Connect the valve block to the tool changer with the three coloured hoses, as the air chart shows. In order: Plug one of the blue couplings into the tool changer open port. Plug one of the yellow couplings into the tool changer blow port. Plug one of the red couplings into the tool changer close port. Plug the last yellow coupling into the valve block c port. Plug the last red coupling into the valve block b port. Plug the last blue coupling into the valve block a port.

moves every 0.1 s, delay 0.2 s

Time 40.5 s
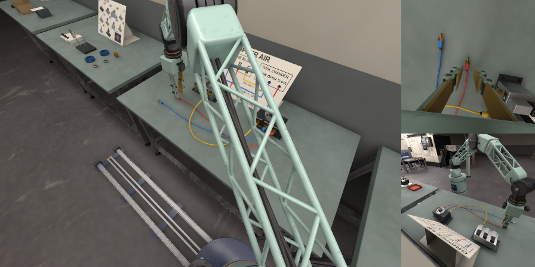C555 R469666450500600499559500581034e503531350

R499500500
hold
hold
hold
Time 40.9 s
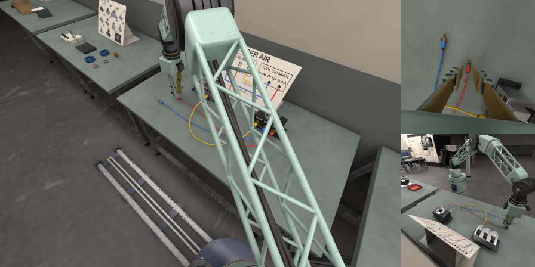C555 R467667450500600499555500584034e502531350

R500504500500500500496
R500508500
R501514500
R501516500501500501500
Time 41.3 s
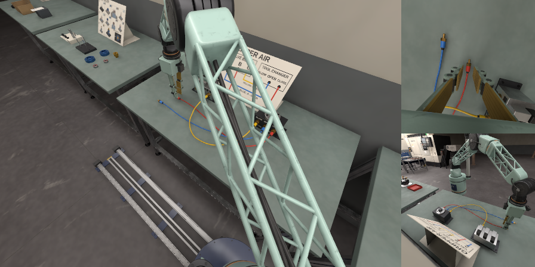C555 R467668450500600499555500584030e503532351

R501514500
R500509500501500500470
R500504499
R500502499500500500500
